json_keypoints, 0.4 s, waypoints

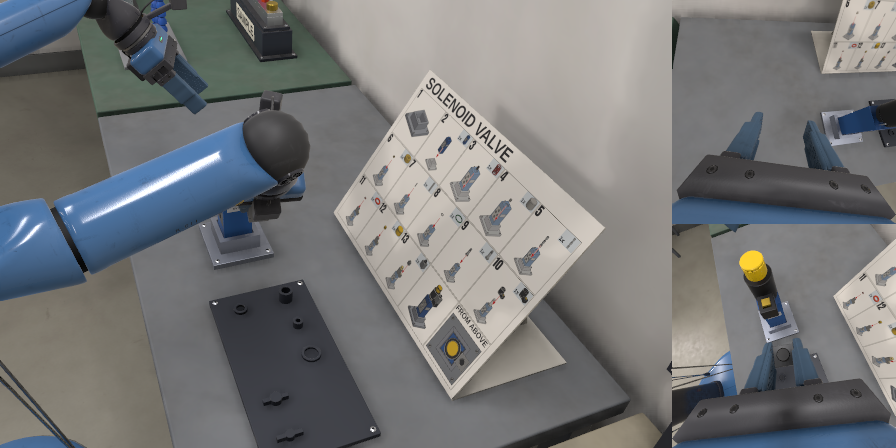R 525 -20 180, 14 61 -78, 97 -23 0, 26. L 535 300 176, 61 -21 -76, -33 -95 0, 58. Base. Camera 284 -674 709, 38 68 -63, 90 -44 7
{"right": {"points": [507.6, -94.1, 273.6, 502.4, -15.2, 180.5, 547.0, -25.6, 180.4]}, "left": {"points": [462.2, 326.0, 268.0, 522.7, 263.5, 176.5, 548.1, 337.2, 176.2]}, "base": [0.0, 0.0, 0.000]}

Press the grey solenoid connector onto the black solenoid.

{"right": {"points": [538.8, -51.4, 308.5, 528.5, 24.1, 215.2, 548.5, 24.1, 215.2]}, "base": [0.1, 0.1, 0.000]}
